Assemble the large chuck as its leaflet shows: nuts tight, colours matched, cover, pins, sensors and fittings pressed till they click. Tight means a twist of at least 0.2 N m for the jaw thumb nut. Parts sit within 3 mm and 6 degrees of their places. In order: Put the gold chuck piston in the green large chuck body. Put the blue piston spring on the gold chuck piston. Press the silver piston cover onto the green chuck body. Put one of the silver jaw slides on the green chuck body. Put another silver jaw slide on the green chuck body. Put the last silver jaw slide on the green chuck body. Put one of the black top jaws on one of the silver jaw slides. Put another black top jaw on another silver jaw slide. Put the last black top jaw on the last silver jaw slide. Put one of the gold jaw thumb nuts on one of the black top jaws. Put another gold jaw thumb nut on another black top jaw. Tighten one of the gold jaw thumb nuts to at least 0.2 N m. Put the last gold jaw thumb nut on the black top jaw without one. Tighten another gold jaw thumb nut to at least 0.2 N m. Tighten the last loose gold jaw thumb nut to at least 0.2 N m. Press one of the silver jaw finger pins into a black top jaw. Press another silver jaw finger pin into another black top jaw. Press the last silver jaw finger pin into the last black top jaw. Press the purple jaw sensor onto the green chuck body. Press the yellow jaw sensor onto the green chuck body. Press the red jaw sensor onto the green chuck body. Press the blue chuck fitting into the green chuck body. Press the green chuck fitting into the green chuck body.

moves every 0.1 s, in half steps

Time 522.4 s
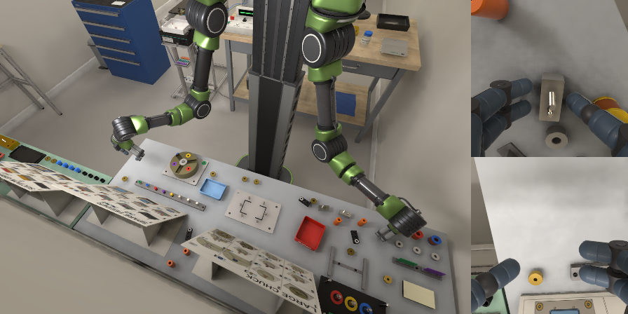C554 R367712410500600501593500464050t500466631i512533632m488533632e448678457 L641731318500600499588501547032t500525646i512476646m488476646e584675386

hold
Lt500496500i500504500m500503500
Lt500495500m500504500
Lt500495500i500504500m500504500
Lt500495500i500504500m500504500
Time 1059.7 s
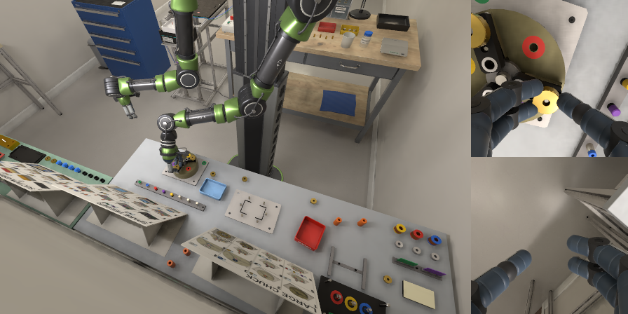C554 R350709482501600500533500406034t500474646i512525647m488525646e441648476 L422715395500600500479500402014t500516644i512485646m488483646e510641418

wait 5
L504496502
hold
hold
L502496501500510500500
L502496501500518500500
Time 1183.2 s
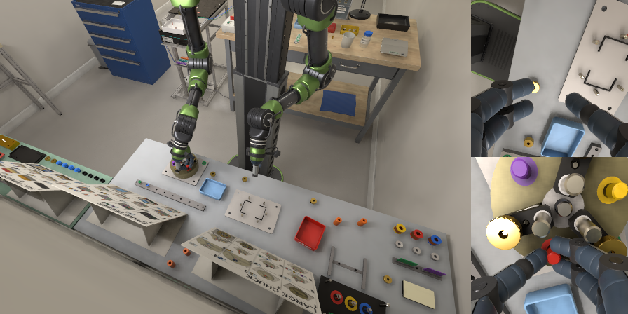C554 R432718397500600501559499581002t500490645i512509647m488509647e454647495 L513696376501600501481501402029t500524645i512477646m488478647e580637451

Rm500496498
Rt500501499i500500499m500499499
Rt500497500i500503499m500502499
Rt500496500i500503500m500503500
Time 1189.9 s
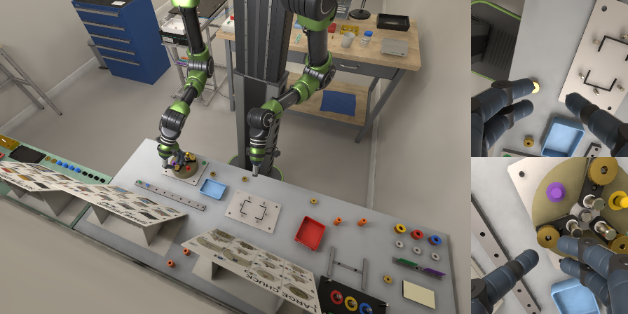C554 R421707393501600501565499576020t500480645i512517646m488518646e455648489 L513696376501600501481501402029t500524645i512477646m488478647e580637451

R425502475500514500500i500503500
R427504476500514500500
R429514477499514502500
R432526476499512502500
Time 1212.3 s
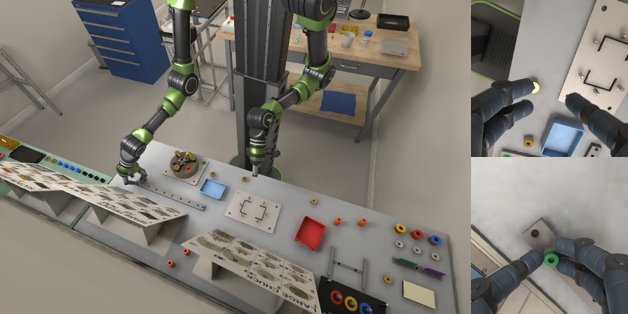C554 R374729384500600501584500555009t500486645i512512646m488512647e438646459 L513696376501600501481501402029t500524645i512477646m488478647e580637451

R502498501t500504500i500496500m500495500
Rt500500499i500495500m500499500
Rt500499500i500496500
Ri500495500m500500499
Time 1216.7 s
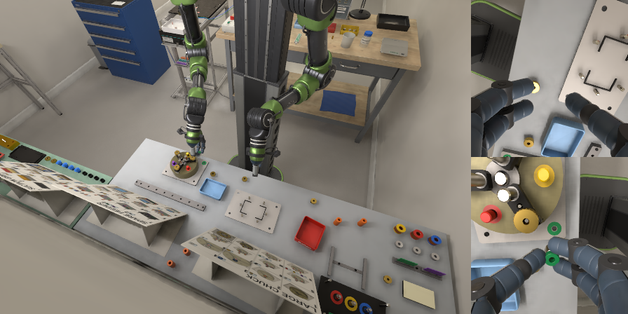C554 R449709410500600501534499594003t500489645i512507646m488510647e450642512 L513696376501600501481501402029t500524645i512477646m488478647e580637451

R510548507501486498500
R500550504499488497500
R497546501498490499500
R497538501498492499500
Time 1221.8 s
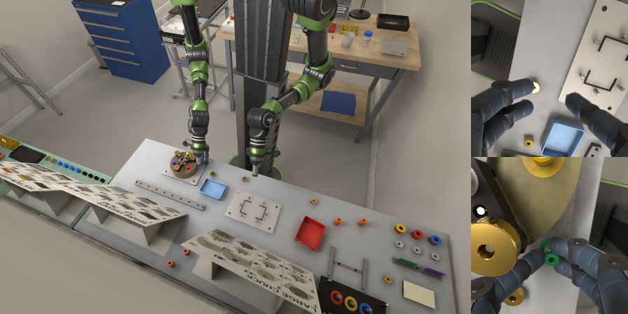C554 R450729411501600501524499597004t500488646i512508646m488511647e451643509 L513696376501600501481501402029t500524645i512477646m488478647e580637451

Rt500497500i500504500m500504500
Rm500503500
Ri500503500
Ri500501500
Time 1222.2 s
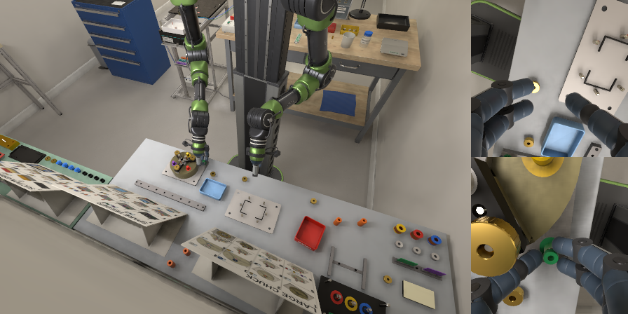C554 R450729411501600501524499597011t500485646i512511646m488514647e451643509 L513696376501600501481501402029t500524645i512477646m488478647e580637451

R499498502i500502500
R499496502
R499490502t500499500i500503500m500501500
R499486502
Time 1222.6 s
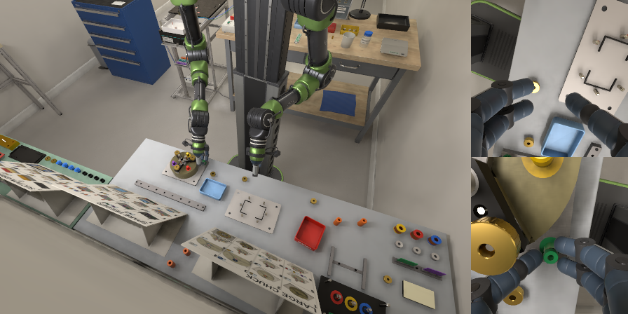C554 R450728411501600501524499597012t500484646i512513646m488514647e451643509 L513696376501600501481501402029t500524645i512477646m488478647e580637451

R500482500
R500482500
R500484500
hold
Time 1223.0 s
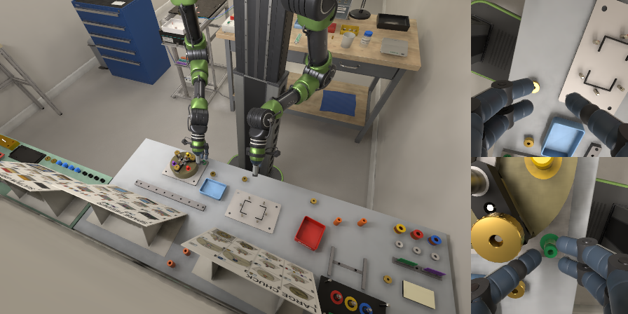C554 R450725411501600501524499597014t500484646i512515646m488515647e451643510 L513696376501600501481501402029t500524645i512477646m488478647e580637451

hold
hold
hold
R501498503t500506500i500496501m500494500
R502498505
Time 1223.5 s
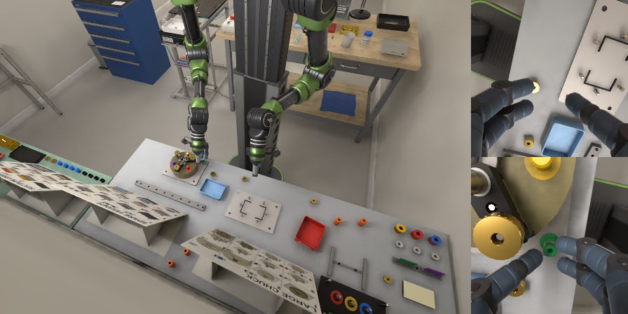C554 R450725412501600501524499597010t500486646i512514647m488513647e451643510 L513696376501600501481501402029t500524645i512477646m488478647e580637451

Rt500506500i500495500m500494500
Rt500506499i500493499m500494499
Rt500506500m500494500
Rt500504500i500494500
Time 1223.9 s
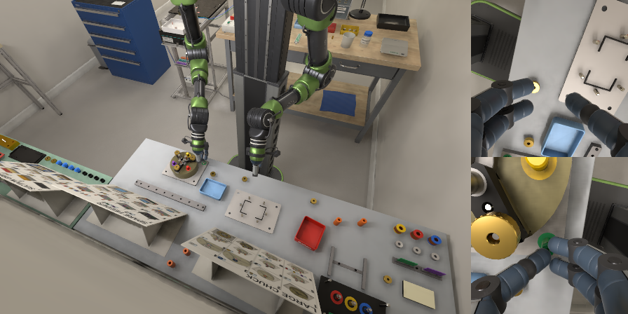C554 R450725412501600501524499597000t500494645i512507646m488506647e450643511 L513696376501600501481501402029t500524645i512477646m488478647e580637451

Rt500502499i500498499m500497499
Rt500506497i500495498m500494497
Rt500508497i500494498m500494497
Rt500509496i500494497m500493497
Ri500494498
Rt500506497i500496498m500495498
Ri500495498m500494498
Ri500495498
hold
Rt500505498i500496499m500495498
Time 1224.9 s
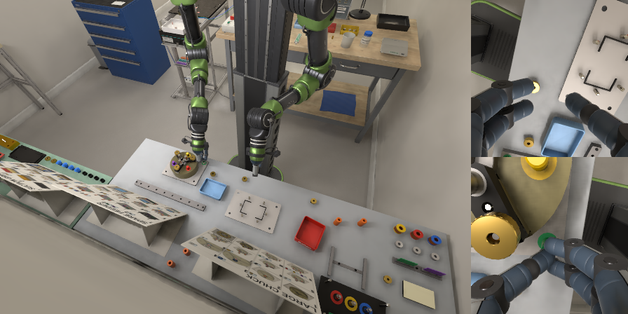C554 R450725412501600501524499597000t500496645i512504646m488503646e450643511 L513696376501600501481501402029t500524645i512477646m488478647e580637451

hold
Rm500496498
Rt500504498i500497498
Ri500497499
hold
Rt500505498i500496498
Ri500496498
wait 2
R500502500i500497499
hold
R500504500
R500504500t500504498
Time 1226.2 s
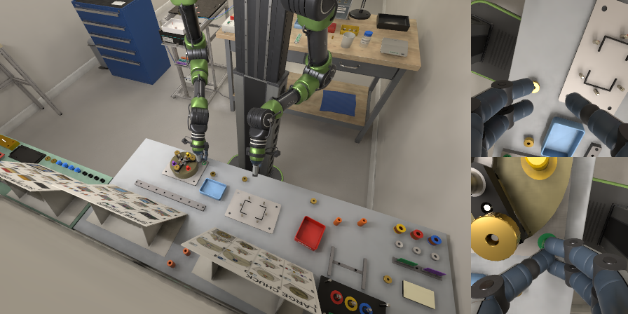C554 R450725412501600501524499597000t500496645i512504646m488503646e450643511 L513696376501600501481501402029t500524645i512477646m488478647e580637451

R502504501
R502504501
R501504503
R499504502t500505498i500496498
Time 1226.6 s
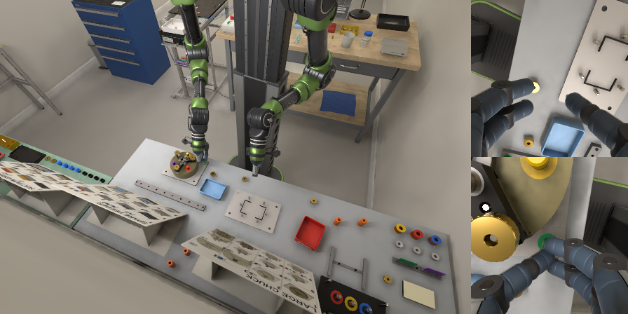C554 R450726412501600501524499597000t500496645i512504646m488503646e450643511 L513696376501600501481501402029t500524645i512477646m488478647e580637451

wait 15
R501504503
R500506500
R500510500
Rm500495498
hold
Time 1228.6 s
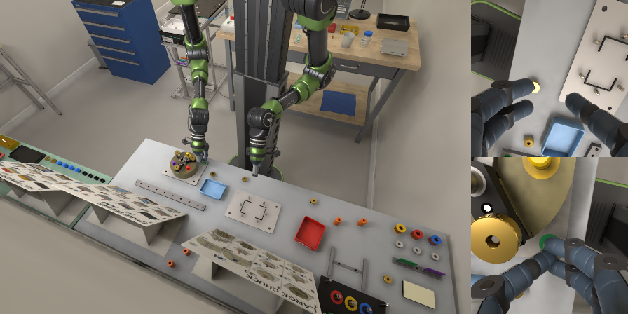C554 R450726411501600500524500597000t500498643i512504646m488504647e450643510 L513696376501600501481501402029t500524645i512477646m488478647e580637451

R501510503t500504498i500495498
hold
R501512503t500505498m500494497
Ri500494497m500493497
Rt500505498
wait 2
R500500504 Lt500508500i500492500m500492500
R502488505 Lt500516500i500484500m500483500
R506468505500504500500t500501499i500498498m500497498 Lt500523500i500477500m500477500
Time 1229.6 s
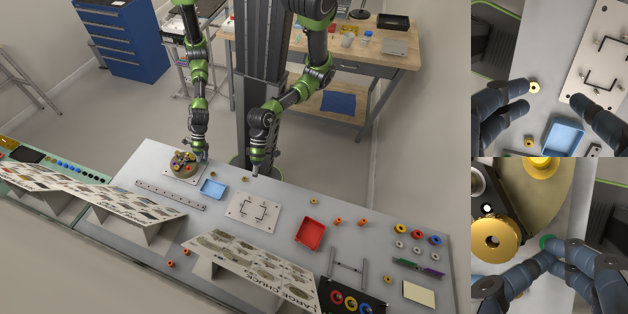C554 R450726412501600501524499597000t500497644i512504646m488503646e450643510 L513696376501600501481501402043t500531646i512470647m488471647e580637451

R510446503500506500500t500497500i500502500m500502499 Lt500526500i500474500m500474500
R510434507499512502500t500485501i500513501m500513500 Lt500527500i500475500m500473500
R505430513500516500500t500485502i500513502m500514501 Lt500527500i500473500m500472500
R500430518500520500500i500511501 Lt500516500i500484500m500484500
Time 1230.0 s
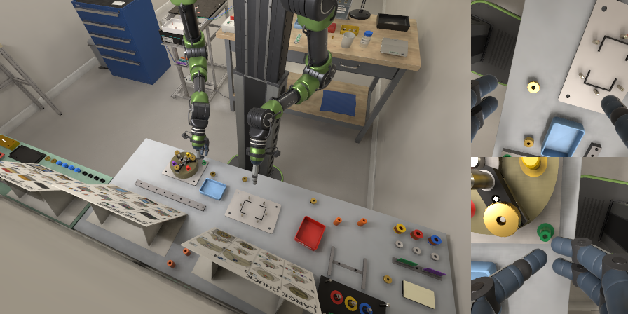C554 R451716413500600500530500595010t500486645i512513646m488512646e448642513 L513696376501600501481501402109t500564646i512439647m488437648e580637451

R498432519500522500500t500497500i500504500m500504500 Lt500510500i500489500m500489499
R488440521502526501500t500491500i500509500m500509500 Lt500505499i500495499
R476448522502530501500t500484500i500516500m500516500
R469454523502532501500t500477500i500523500m500524500
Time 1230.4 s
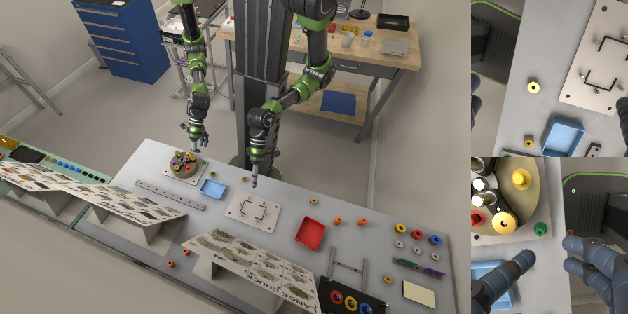C554 R449706416500600500543500590031t500475646i512524647m488523647e447640517 L513696376501600501481501402126t500575646i512427647m488426647e580637451

R466458526500534500500t500474500i500527500m500527500 Li500499500
R464460525500534500500t500473500i500528500m500528500
R464458525500534500500t500473500i500524500m500524500
R464458525502536501500t500476500i500525499m500525499
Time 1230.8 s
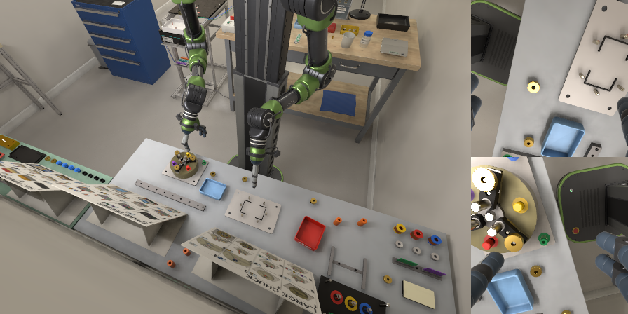C554 R443699420501600500560499580096t500442646i512556648m488556647e450639520 L513696376501600501481501402126t500575645i512426647m488426647e580637451

R465460527502536501500
R462468528502536501500t500491499i500511499
R458478529501536503500m500504500
R455486529501536503500
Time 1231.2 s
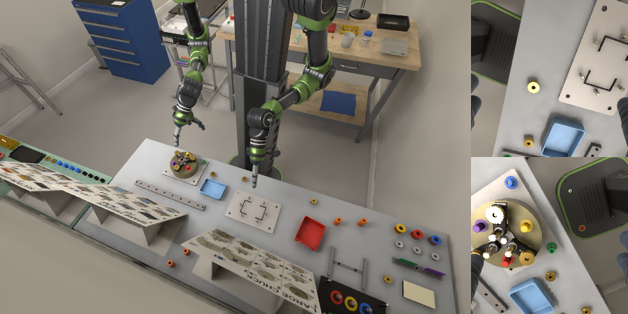C554 R437693425501600500575499566126t500426646i512574646m488573646e454638522 L513696376501600501481501402126t500575645i512426647m488426647e580637451

R454490531499536502500t500499500
R451490532500536500500
R451490532500536500500
R451490532502536501500
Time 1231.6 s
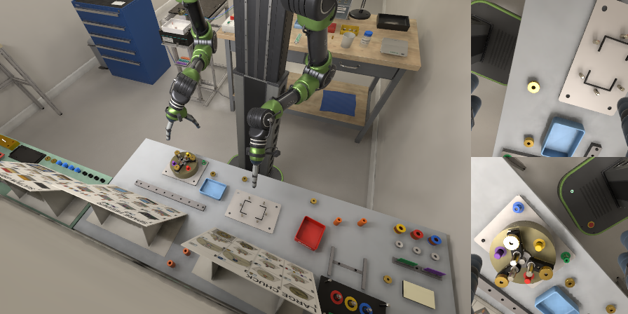C554 R429691430501600500587499549126t500425646i512574647m488574647e461637523 L513696376501600501481501402126t500575645i512426647m488426647e580637451

R451492532502536501500
R452492530502536501500
R453492529501534503500
R466492521501524503500
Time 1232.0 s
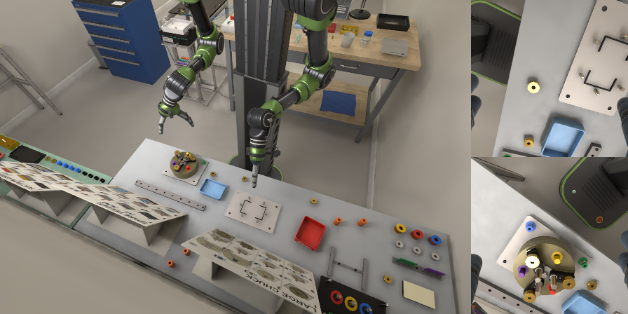C554 R421690435501600501595499530126t500425646i512574647m488574647e468637520 L513696376501600501481501402126t500575645i512426647m488426647e580637451

hold
R494498504500504500500
hold
hold
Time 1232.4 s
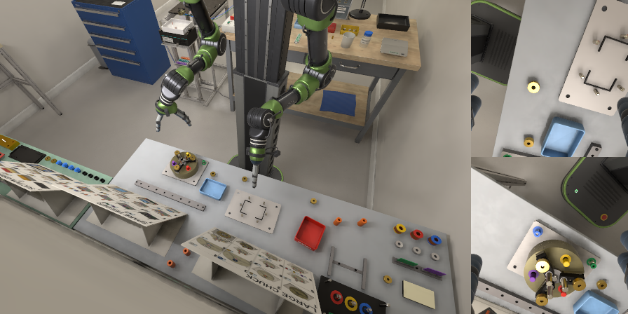C554 R419689436501600500597499525126t500425646i512574647m488574647e470637519 L513696376501600501481501402126t500575645i512426647m488426647e580637451

hold
hold
hold
hold
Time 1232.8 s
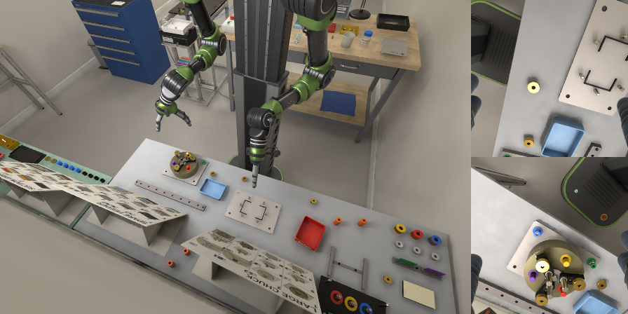C554 R419689436501600500597499525126t500425646i512574647m488574647e470637519 L513696376501600501481501402126t500575645i512426647m488426647e580637451

hold
hold
hold
hold
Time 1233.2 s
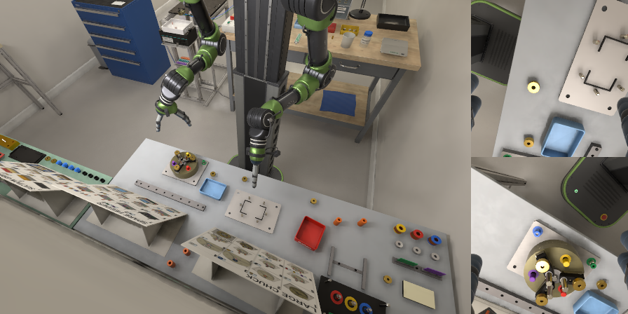C554 R419689436501600500597499525126t500425646i512574647m488574647e470637519 L513696376501600501481501402126t500575645i512426647m488426647e580637451

done
